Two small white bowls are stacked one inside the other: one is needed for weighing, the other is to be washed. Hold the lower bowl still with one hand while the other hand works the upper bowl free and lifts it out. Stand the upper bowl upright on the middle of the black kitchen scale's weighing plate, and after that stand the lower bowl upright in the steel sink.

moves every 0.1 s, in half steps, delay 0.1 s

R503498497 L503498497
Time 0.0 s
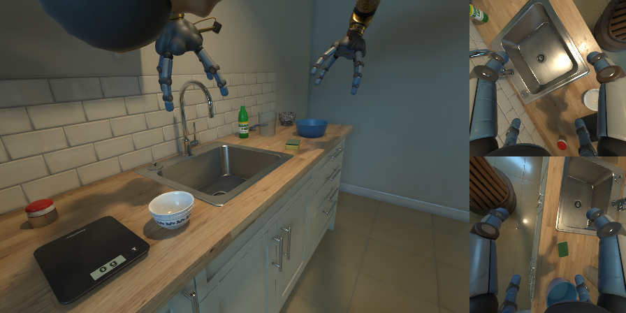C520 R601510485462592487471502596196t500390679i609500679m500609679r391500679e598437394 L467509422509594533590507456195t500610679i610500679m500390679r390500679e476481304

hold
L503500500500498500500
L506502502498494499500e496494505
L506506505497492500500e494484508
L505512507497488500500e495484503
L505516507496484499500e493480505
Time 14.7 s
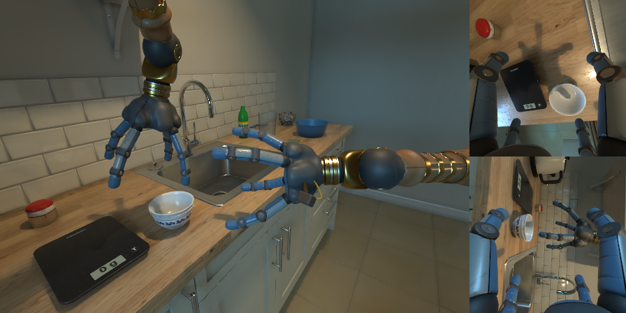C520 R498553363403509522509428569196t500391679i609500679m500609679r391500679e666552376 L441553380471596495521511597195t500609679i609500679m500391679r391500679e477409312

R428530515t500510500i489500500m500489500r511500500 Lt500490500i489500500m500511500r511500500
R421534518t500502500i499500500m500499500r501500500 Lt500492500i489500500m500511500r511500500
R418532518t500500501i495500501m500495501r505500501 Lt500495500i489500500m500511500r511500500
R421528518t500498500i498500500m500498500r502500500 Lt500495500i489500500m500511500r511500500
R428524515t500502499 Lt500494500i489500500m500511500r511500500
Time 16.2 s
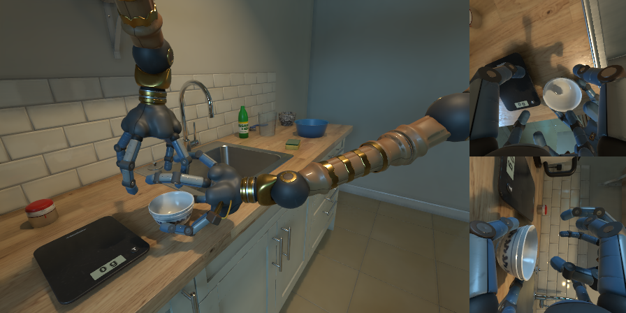C520 R459567372403508522510428569151t500414679i584500679m500584679r415500679e625529374 L446559376485599497522506597132t500578679i574500679m500426679r426500679e476415306

R504498498t500495500i488500500m500488500r496500500 L540536483502500481500
R503500500499500502500t500498500i497500500m500497500r506499500 L534546487502500491500
R502502501497500500500t500505500i493500499m500493499r517500499 L522546492
R503504500497500500500t500510500i492500499m500492499r519500499 L509540495
R504504498496500502500t500511500i490500499m500490499r516500499 L504530498
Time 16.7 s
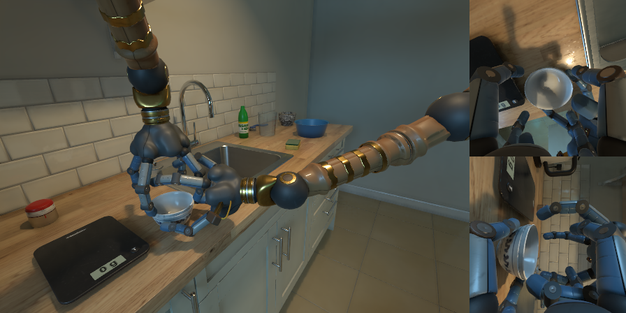C520 R459567372403508522510429569138t500415679i572500679m500572679r417500679e625529373 L455569373500600500522500597132t500576679i575500679m500425679r425500679e474425301

R503502500t500512500i492500500m500492500r514497500 L504520498t500498500i497500500m500503500r503500500
R503500500r513494500 L505508497t500492500i492500500m500508500r508500500
R504500498500500500500t500509500r513492500 Lt500489500i488500500m500512500r512500500
Lt500489500i488500500m500512500r512500500
R504498498500500500500 Lt500488500i488500500m500512500r512500500
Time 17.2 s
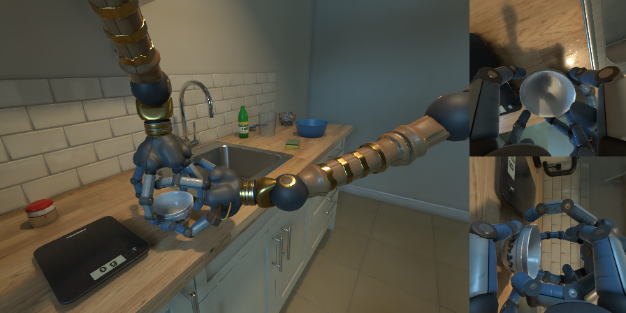C520 R458569372403508522510431571121t500421679i561500678m500561678r425505679e624529373 L456575373500600500522500597123t500572679i571500679m500429679r429500679e473429302

L501498498t500499500i499500500m500501500r501500500
Lt500497499i494500499m500505499r505500499
R504498498r513490499 Lt500494498i490500498m500509498r509500498
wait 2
L503490500
L503482500
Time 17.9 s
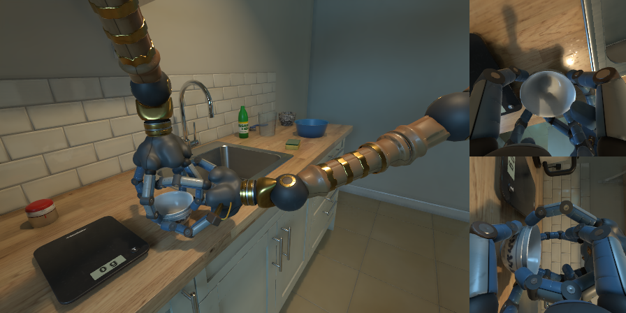C520 R458569373403508522510431572121t500421679i560500678m500560678r425505679e625529373 L456575373500600500522500597108t500565679i564500679m500437679r437500679e473429302

L501474498
L501470498
L494464501
L487460503
L479462503
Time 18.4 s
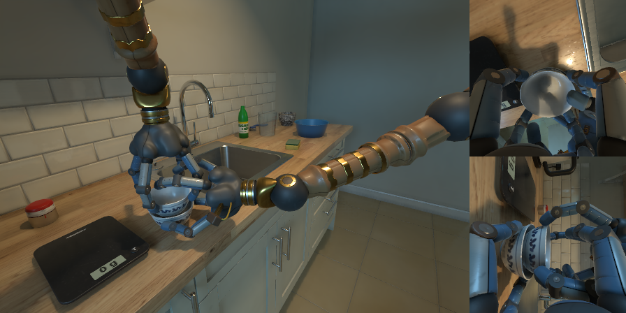C520 R459569373403508522510431572121t500421679i560500678m500560678r425505679e625529373 L455569373499600500522500597107t500564679i563500679m500437679r437500679e475424301

L468464505
L455474507
L444486508
L437496505
Rt500506500r510493500 L433498496
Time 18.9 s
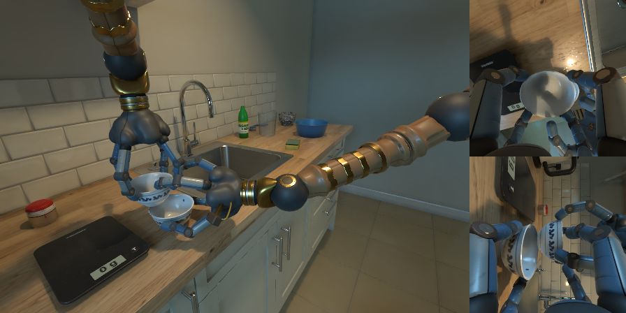C520 R459569373403508522510431572121t500421679i560500678m500560678r425505679e625529373 L442562375500600500522500597107t500564679i563500679m500437679r437500679e475423302

Rt500502500r503497500 L438498478
Rt500499500i501500500m500501500r499500500 L443494456
Rt500498500i502500500m500502500r499500500 L450496441
Rt500498500i503500500m500503500r498499500 L455498435
Rt500497500i503500500m500503500r498499500 L457500433e504516480
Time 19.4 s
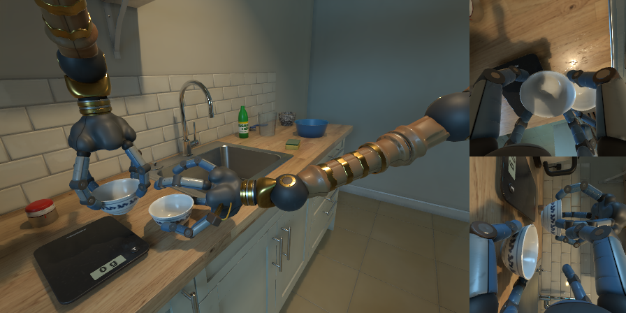C520 R459569373403508522510431572123t500419679i561500678m500561678r423506679e625529373 L426562367500600500523500597107t500564679i563500679m500437679r437500679e475428298

R505496497t500495500i508500500m500508500r494498500 L455502435e501508493
R518494494t500490500i518500500m500518500r488496500e506504508 L462512443e498514499
R535490492t500486500i525500501m500525501r486496500 L470522452e494526501
R559486489t500491500r491497500 L483530470e492536504
R577478486t500498500i512500500m500512500r498498500 L494532485e491536508
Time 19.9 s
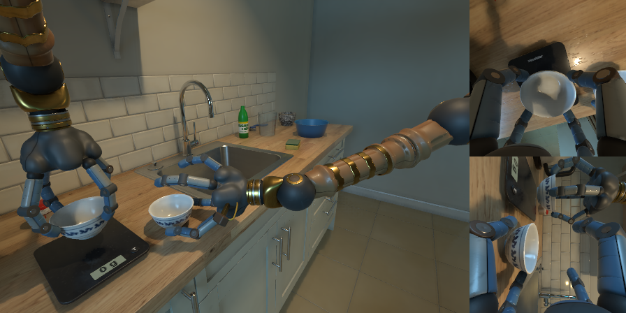C520 R463568371403509522510431572157t500406679i582500679m500582679r410502679e629532375 L414566350500600500522500597107t500564679i563500679m500437679r437500679e476431294

R591472484500500500500t500504500 L501528493
R598468482501502498500t500505500 L501518498
R596466484503502497500t500504500 L503510500
R592468485502504494500 L503506500
R595470488502504491500 L501502498
